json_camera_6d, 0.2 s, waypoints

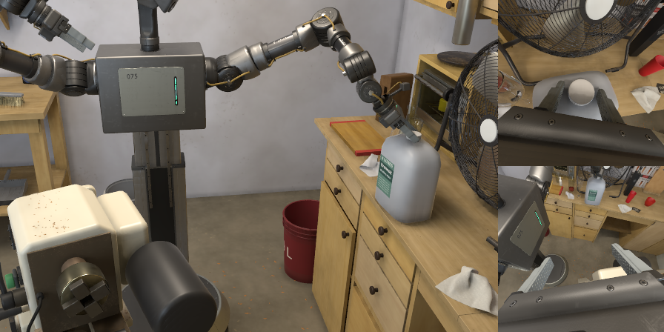R -446 -327 1468, 73 51 46, 46 14 -88, 110. L 522 -101 1716, 73 65 22, -13 44 -89, 60. Camera 946, 2 -89 -45
{"right": {"position": [-0.446, -0.327, 1.468], "rotation": [0.511, -0.849, 0.134, 0.456, 0.136, -0.880], "gripper": 0.110}, "left": {"position": [0.522, -0.101, 1.716], "rotation": [0.674, -0.614, -0.410, -0.134, 0.444, -0.886], "gripper": 0.060}}

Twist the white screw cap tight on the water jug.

{"right": {"position": [-0.446, -0.327, 1.468], "rotation": [0.511, -0.849, 0.134, 0.456, 0.136, -0.880], "gripper": 0.110}, "left": {"position": [0.524, -0.101, 1.715], "rotation": [0.799, -0.494, -0.344, -0.108, 0.444, -0.889], "gripper": 0.060}}
